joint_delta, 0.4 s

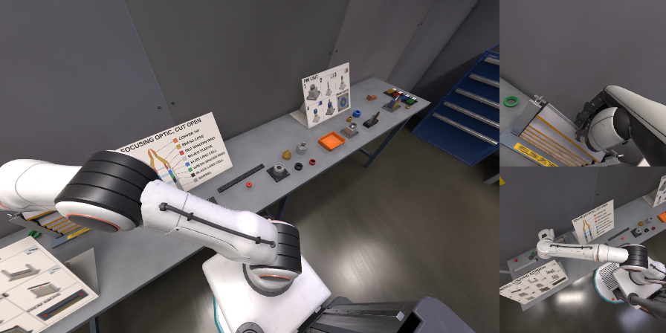R joints -50 42 66 -62 65 55, 643 510 202, 9 -9 -99, 99 -4 9, 0, tips 20 57 176, 34 74 177, 8 75 177, -15 61 79, -32 60 72. Torso joints 538. Base. Head -34 52. Camera 4 116 778, 51 -35 -79, -56 -83 0

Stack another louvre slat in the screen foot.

R491522457482553458500t505519494i498491497m500492496r500500500l501500500
